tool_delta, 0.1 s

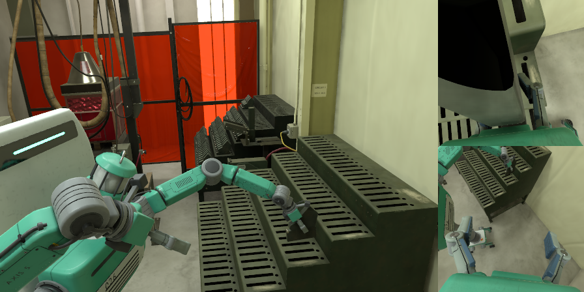R -133 396 567, 44 68 59, 79 3 -62, 116. L 366 899 1309, 53 85 4, 9 -1 -100, 26. Base. Camera 2025, -2 33 94, 100 5 0

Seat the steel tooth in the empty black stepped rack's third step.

R500500499500500500500 L495505501500501500474
